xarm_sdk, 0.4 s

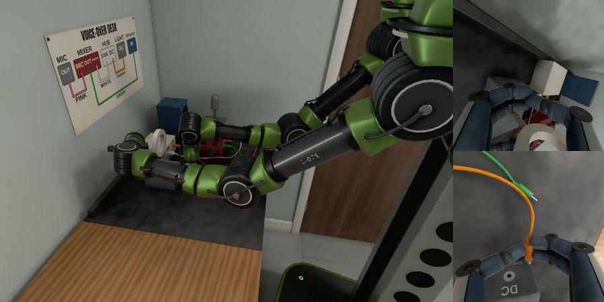R 625 47 46, -9 22 -97, -47 85 24, 5, tips 0 -12 128, 12 9 130, -12 11 130. L 807 94 132, 37 -54 -76, 38 -65 65, 0, tips 0 4 127, 12 -4 129, -12 -4 130. Base. Camera 194 720 688, 33 -77 -54, -91 -41 2
right.set_servo_cartesian([624.7, 47.3, 45.6, 166.1, 1.6, -151.7])
right.set_gripper_position(34)
right.move_thumb(0.0, -12.1, 128.4)
right.move_index(11.5, 9.3, 130.3)
right.move_middle(-11.5, 10.9, 130.3)
left.set_servo_cartesian([807.3, 94.4, 131.7, 139.1, -1.9, 32.1])
left.set_gripper_position(0)
left.move_thumb(0.0, 3.8, 127.2)
left.move_index(11.5, -4.0, 129.3)
left.move_middle(-11.5, -3.9, 129.6)
base.move(0.0, 0.0, 0.0)

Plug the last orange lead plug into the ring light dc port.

right.set_servo_cartesian([645.7, 28.9, 38.5, 165.1, 1.7, -160.2])
right.set_gripper_position(0)
right.move_thumb(0.0, -7.6, 126.2)
right.move_index(11.5, 5.2, 128.9)
right.move_middle(-11.5, 5.7, 128.3)
left.set_servo_cartesian([807.6, 93.2, 131.8, 139.0, -1.9, 32.2])
left.move_thumb(0.0, 0.5, 125.2)
left.move_index(11.5, -2.2, 128.0)
left.move_middle(-11.5, -1.9, 128.2)
base.move(0.1, -0.1, 0.0)
